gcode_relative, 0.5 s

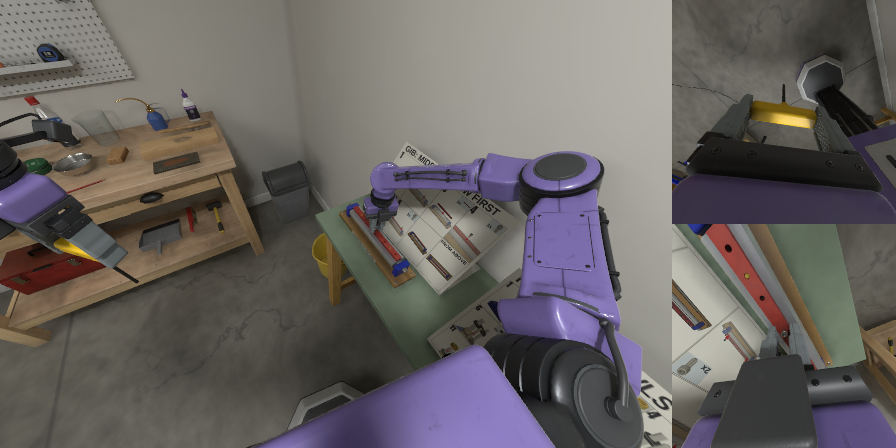R 539 -324 91, 0 0 -100, 19 98 -1, 18. L 424 245 412, 0 0 -100, -58 -82 0, 83. Base. Camera 123 -27 688, 61 -22 -76, -35 -94 0

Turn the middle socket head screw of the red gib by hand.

T1 G91 G1 X0.0 Y-0.2 Z0.1 A0.3 B-0.3 C26.3 S17.7
T2 G91 G1 X0.0 Y0.0 Z0.0 A0.0 B0.0 C0.0 S73.4
